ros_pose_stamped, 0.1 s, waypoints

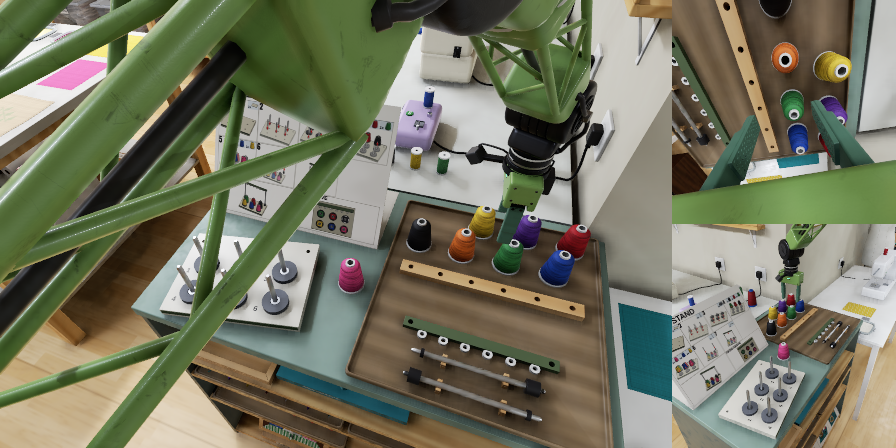R 1005 -291 134, 0 0 -100, 99 15 0, 69. Camera 435 -260 683, 60 34 -73, 44 -90 -6
pose: {position: {x: 1.0045, y: -0.2914, z: 0.1337}, orientation: {x: -0.652, y: -0.758, z: 0.000, w: 0.003}}
gripper: {position: 0.0685}

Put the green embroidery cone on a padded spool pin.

pose: {position: {x: 1.0184, y: -0.3188, z: 0.0796}, orientation: {x: -0.656, y: -0.754, z: 0.000, w: -0.001}}
gripper: {position: 0.0635}
